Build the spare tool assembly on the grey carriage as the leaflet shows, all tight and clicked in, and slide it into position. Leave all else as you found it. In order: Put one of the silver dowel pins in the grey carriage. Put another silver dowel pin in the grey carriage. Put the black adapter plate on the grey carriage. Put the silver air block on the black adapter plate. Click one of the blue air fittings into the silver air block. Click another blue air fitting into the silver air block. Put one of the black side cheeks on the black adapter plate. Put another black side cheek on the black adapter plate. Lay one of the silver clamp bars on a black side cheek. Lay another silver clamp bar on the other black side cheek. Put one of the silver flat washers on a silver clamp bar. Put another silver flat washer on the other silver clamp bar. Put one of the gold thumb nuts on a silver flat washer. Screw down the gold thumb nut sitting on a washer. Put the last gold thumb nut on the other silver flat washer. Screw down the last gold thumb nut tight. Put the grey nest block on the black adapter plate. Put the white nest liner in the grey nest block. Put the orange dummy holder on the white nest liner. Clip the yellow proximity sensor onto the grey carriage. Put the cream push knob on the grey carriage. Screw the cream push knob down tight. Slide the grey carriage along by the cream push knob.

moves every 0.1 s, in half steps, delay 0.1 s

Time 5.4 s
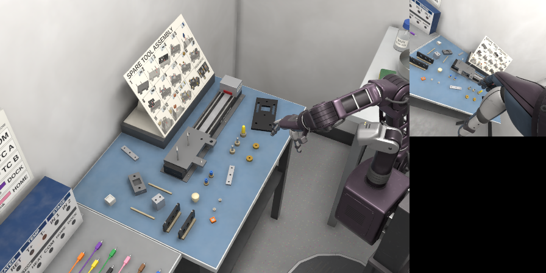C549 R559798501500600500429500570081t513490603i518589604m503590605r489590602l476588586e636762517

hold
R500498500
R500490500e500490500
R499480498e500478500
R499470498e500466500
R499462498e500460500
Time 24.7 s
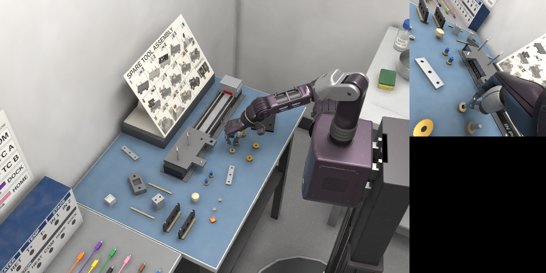C549 R522871563495600500400495496000t513532605i513548606m506537556r492535550l482534545e611814576

Ri501492497r500501499
R498494497500502500500t501508497
R492476499500504500500l500500499
R480454503501508502500
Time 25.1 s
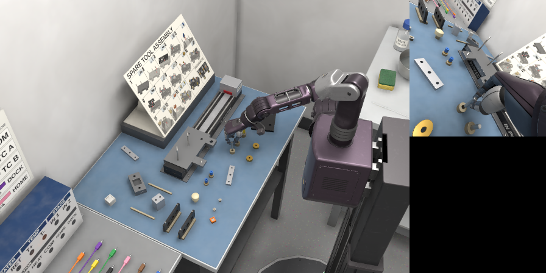C549 R521870563495600500400495497000t512532604i513547605m506537555r492535549l482534545e611814576

R452444513500512503500m500500499
R424448521500514503500
R400462529498516501500
R388476530498516501500
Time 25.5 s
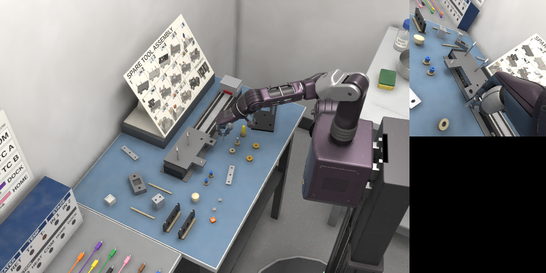C549 R508860567494600500400494507000t512532604i513547605m506537554r492535549l482534544e600817577

R391486527500516503500
R402490525501516502500
R417496521501514502500
R430502519501512502500
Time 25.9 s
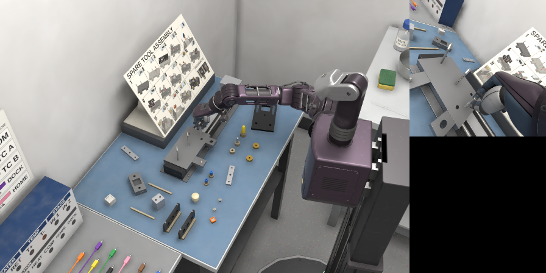C549 R488858572494600500402494517000t512532604i513547605m506537554r492535549l482534544e580823572

R448512513502508503500
R466520508502506503500
R485518503501504502500
hold
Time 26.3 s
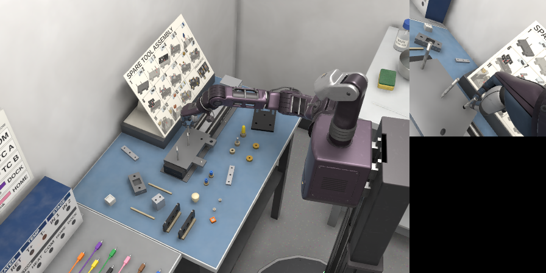C549 R479861575493600501403493522000t512532604i513547605m506537554r492535549l482534544e572825568

hold
hold
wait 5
R503498498
hold
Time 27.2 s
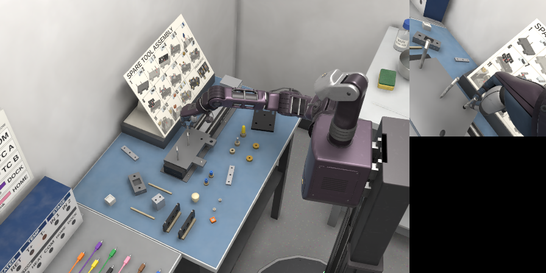C549 R480861575492600501403492522000t512532604i513547605m506537554r492535549l482534544e572825568

R502498499t502508498r500500499
hold
hold
hold
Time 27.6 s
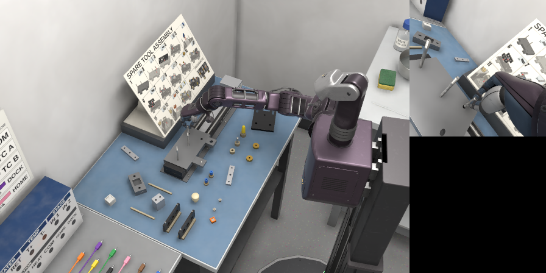C549 R480861575492600501403492522000t513532605i513547605m506537554r492535548l482534544e573825568

R502500499500500503500
R503504500499500506500
R504506502499500506500
R503506500
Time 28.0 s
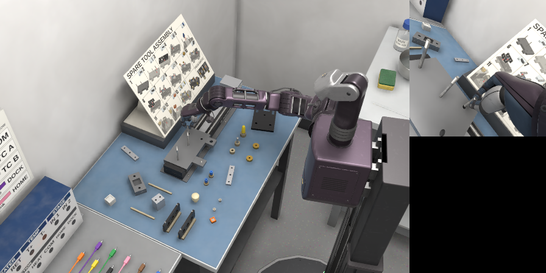C549 R480861575490600500403490522000t513532605i513547605m506537554r492535548l482534544e574826568

R502506499
R500508497
R500508497
R500508497
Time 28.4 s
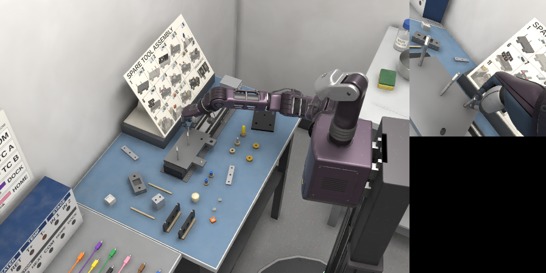C549 R480863576489599500403490522000t513532605i513547605m506537554r492535548l482534544e574826568

R500508497
R502508499
R502506499
R502504499
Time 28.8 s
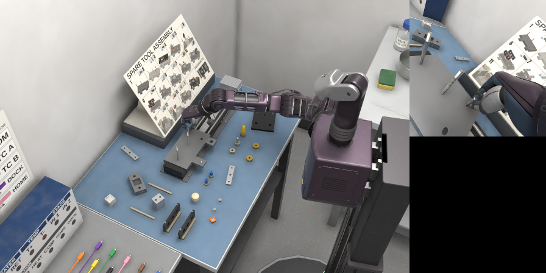C549 R480865576489599500403490522000t513532605i513547605m506537554r492535548l482534544e574827567

R500502497
hold
hold
hold
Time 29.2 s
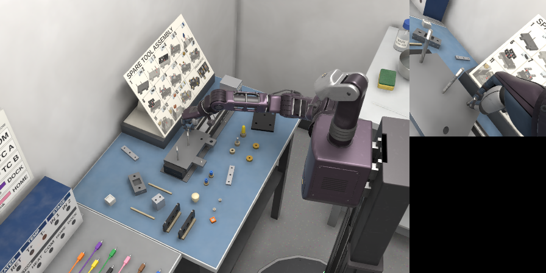C549 R480865576490599500403490522000t513532605i513547605m506537554r492535548l482534544e574827567

Rt501504499i501496499
Rt500499500i500499500
Rt500498500i500502500
Rt500496500i499504500
Rt500492499i499508499m500500502r500500501l500500501
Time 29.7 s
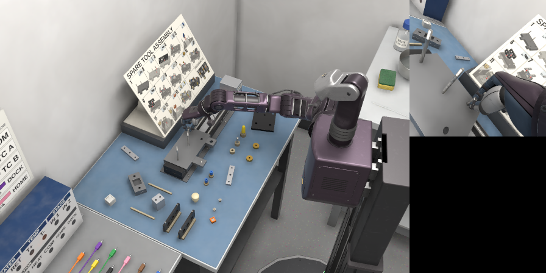C549 R480865576489599500403490522001t513530605i513549606m506537554r492535548l482534544e574827567

Rt500494500i499506500m500501503
Rt500496500i500503500m500500504r500499505l501499505
Rt500499500m499501503
Rm500498504l500500503
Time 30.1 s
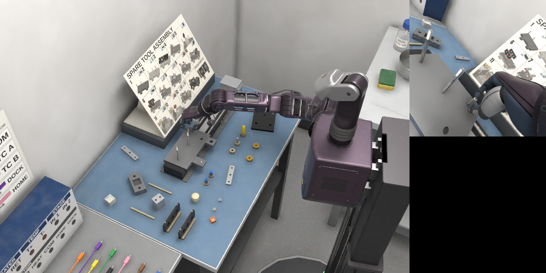C549 R480865576489599500403490522010t513524605i513555605m506538558r492535551l482533547e574827567

Rr500500502l500500501
Rm500499503r500500502l500500501
hold
R500496497l500500501
R500492497r500499501
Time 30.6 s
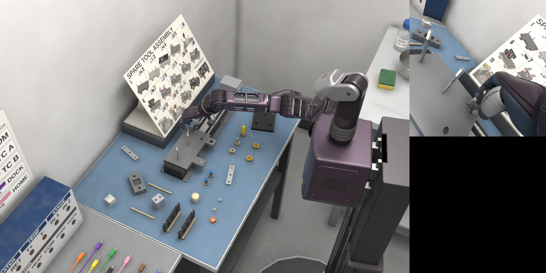C549 R480865576489599500403490522009t513524605i513555605m505536562r492534555l482533549e574827567

R506478498
R515460497
R541462495502500499500
R577484493500500497500
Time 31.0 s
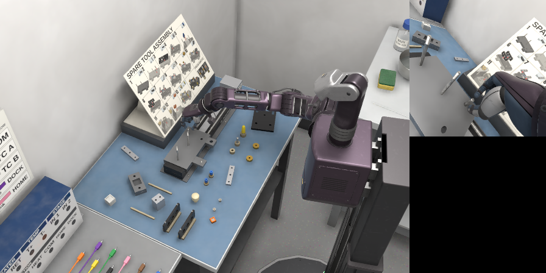C549 R482860575489599501403489522009t513524605i513555605m505536562r492533556l482533550e578825570

R605510491499500496500
R619528490499500496500
R619534490501500494500
R609534490
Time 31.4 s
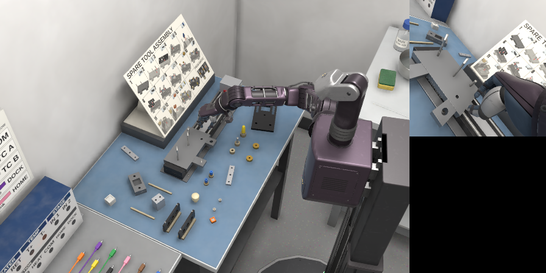C549 R505863574492600501403492522009t513524605i513555605m505536562r492533556l482533550e599820574

R595530490
R581528493500500497500
R565522494501500494500
R552518494
